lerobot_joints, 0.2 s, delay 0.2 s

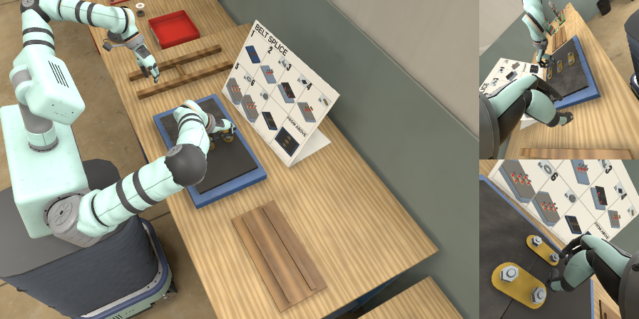R joints 130 43 -111 106 90 -71 121, 563 -35 913, 2 -1 -100, 100 -5 2, 15, tips 14 20 90, 14 59 91, 5 37 62. L joints 119 106 -93 126 143 -64 -10, 426 247 1000, 0 -1 -100, -43 90 -1, 17, tips 13 -19 104, 13 -60 105, 5 -37 62. Torso joints 155. Base. Camera 287 -716 1887, 25 50 -83, 90 -44 0
{"right_j1.pos": 129.8, "right_j2.pos": 43.0, "right_j3.pos": -110.7, "right_j4.pos": 105.9, "right_j5.pos": 89.9, "right_j6.pos": -70.8, "right_j7.pos": 121.4, "right_grip.pos": 19, "right_thumb_x.pos": 13.9, "right_thumb_y.pos": 20.2, "right_thumb_z.pos": 90.3, "right_index_x.pos": 14.2, "right_index_y.pos": 59.1, "right_index_z.pos": 91.4, "right_middle_x.pos": 5.4, "right_middle_y.pos": 36.8, "right_middle_z.pos": 62.1, "left_j1.pos": 118.9, "left_j2.pos": 105.8, "left_j3.pos": -93.0, "left_j4.pos": 125.5, "left_j5.pos": 143.3, "left_j6.pos": -63.6, "left_j7.pos": -10.1, "left_grip.pos": 22, "left_thumb_x.pos": 13.0, "left_thumb_y.pos": -18.6, "left_thumb_z.pos": 104.2, "left_index_x.pos": 12.6, "left_index_y.pos": -60.5, "left_index_z.pos": 105.2, "left_middle_x.pos": 5.4, "left_middle_y.pos": -36.5, "left_middle_z.pos": 62.1, "t1.pos": 154.6, "forward.pos": 0.0, "left.pos": 0.0, "turn_left.pos": 0.0}

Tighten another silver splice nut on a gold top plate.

{"right_j1.pos": 124.5, "right_j2.pos": 47.6, "right_j3.pos": -106.9, "right_j4.pos": 104.3, "right_j5.pos": 83.6, "right_j6.pos": -60.5, "right_j7.pos": 101.3, "right_grip.pos": 18, "right_thumb_x.pos": 13.5, "right_thumb_y.pos": 20.1, "right_thumb_z.pos": 90.1, "right_index_x.pos": 14.2, "right_index_y.pos": 59.0, "right_index_z.pos": 91.3, "right_middle_x.pos": 5.4, "right_middle_y.pos": 36.8, "right_middle_z.pos": 62.2, "left_j1.pos": 118.9, "left_j2.pos": 105.8, "left_j3.pos": -93.0, "left_j4.pos": 125.5, "left_j5.pos": 143.3, "left_j6.pos": -63.6, "left_j7.pos": -10.1, "left_grip.pos": 21, "left_thumb_x.pos": 13.3, "left_thumb_y.pos": -18.1, "left_thumb_z.pos": 104.1, "left_index_x.pos": 12.5, "left_index_y.pos": -60.3, "left_index_z.pos": 105.2, "left_middle_x.pos": 5.4, "left_middle_y.pos": -36.5, "left_middle_z.pos": 61.6, "t1.pos": 154.6, "forward.pos": 0.0, "left.pos": 0.0, "turn_left.pos": 0.0}
